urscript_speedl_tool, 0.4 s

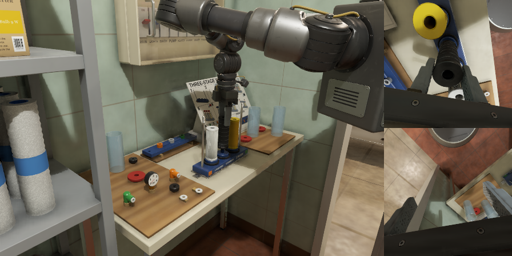R 577 58 966, 0 100 0, -95 0 -31, 110. L 122 316 965, 0 100 1, 29 1 -96, 43. Base. Camera 481, 0 34 94, 100 -1 0

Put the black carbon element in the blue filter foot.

speedl(in_tool([0.000, 0.000, 0.000, 0.00, 0.00, 0.00]), a=5) # right
rq_move(0) # right
speedl(in_tool([0.000, 0.002, 0.033, 0.00, 0.00, 0.00]), a=5) # left
rq_move(175) # left
set_base([0.000, 0.000, 0.000])
